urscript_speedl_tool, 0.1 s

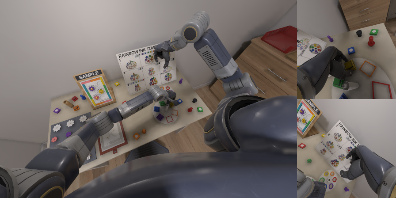R 66 370 438, 0 100 0, -64 0 77, 31, tips 15 15 124, 15 79 125, 6 44 74, -10 40 66, -22 39 60. L 162 629 327, 17 97 -15, -66 0 -76, 20, tips 16 -20 125, 15 -66 125, 7 -45 63, -10 -43 56, -22 -42 51. Base. Head -15 60. Camera 661, 0 87 50, 100 0 0

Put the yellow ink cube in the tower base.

speedl(in_tool([0.000, 0.000, 0.000, 0.00, 0.00, 0.00]), a=5) # right
rq_move(174) # right
set_thumb([0.000, 0.000, 0.000]) # right
set_index([0.000, 0.000, 0.000]) # right
set_middle([0.000, 0.000, 0.000]) # right
set_ring([0.000, 0.000, 0.000]) # right
set_little([0.000, 0.000, 0.000]) # right
speedl(in_tool([0.008, 0.015, -0.077, -0.02, -0.06, 0.04]), a=5) # left
rq_move(190) # left
set_thumb([0.002, 0.017, 0.001]) # left
set_index([0.000, -0.018, 0.001]) # left
set_middle([0.000, 0.000, 0.000]) # left
set_ring([0.000, 0.000, 0.000]) # left
set_little([0.000, 0.000, 0.000]) # left
set_base([0.000, 0.000, 0.00])
set_head([0.00, 0.00])
